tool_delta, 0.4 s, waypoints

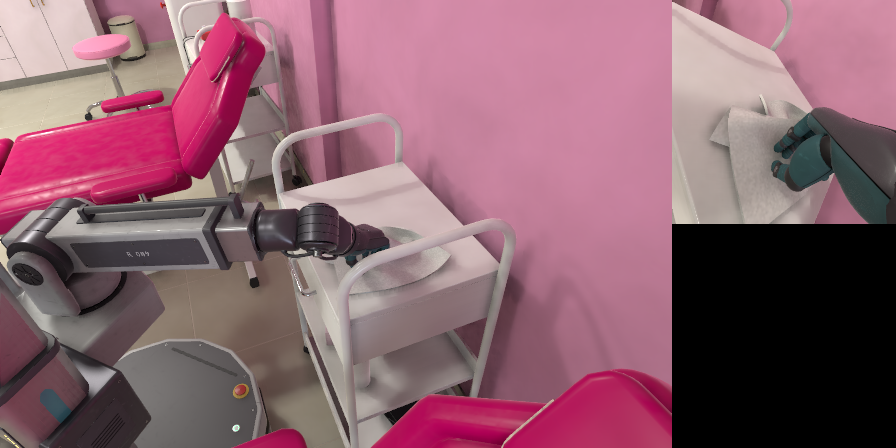R 17 669 675, 10 99 3, 63 -9 77, 10, tips 15 35 122, 24 60 122, 7 61 123, -9 31 78, -18 32 70. Camera 1453, -4 63 77, 100 7 0

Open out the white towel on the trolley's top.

R491517453502499509529t500485500i500516501m500515500r500500500l500500500
